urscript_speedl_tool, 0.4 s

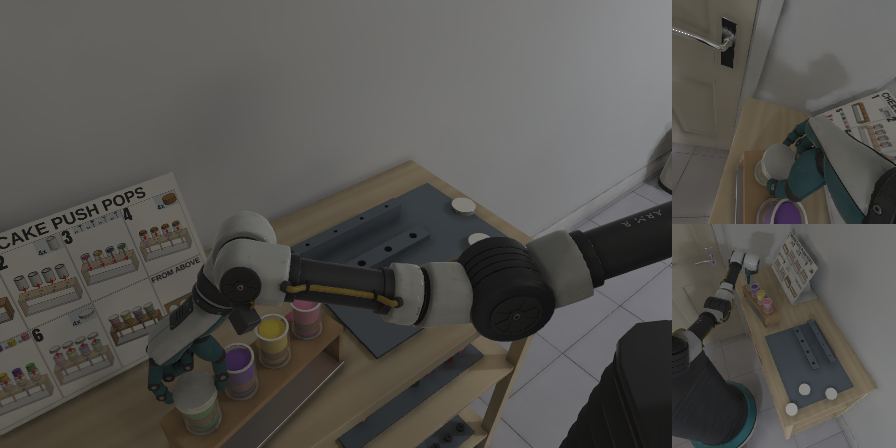R -190 619 383, 7 98 -16, -95 2 -30, 35, tips 15 11 124, 15 77 125, 7 45 63, -10 43 56, -22 42 51. Base. Camera 803, 0 65 76, 100 -1 0

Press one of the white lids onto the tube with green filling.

speedl(in_tool([0.000, 0.000, 0.000, 0.00, 0.00, 0.00]), a=5)
rq_move(129)
set_thumb([-0.001, -0.045, 0.002])
set_index([-0.003, 0.051, 0.002])
set_middle([0.000, -0.003, 0.013])
set_ring([0.000, -0.006, 0.010])
set_little([0.002, -0.005, 0.007])
set_base([0.000, 0.000, 0.000])
